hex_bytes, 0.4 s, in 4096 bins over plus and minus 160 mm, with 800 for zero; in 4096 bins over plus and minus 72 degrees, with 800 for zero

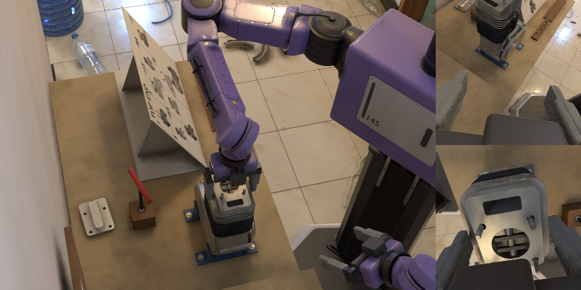R 89 1315 853, 0 100 1, -96 0 -26, 94. L 313 1238 664, -53 59 61, 75 0 66, 94. Base. Camera 1592, 4 80 60, 100 -5 0

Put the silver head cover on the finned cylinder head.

8017FB73D80080080000F800800800800800800000800800800
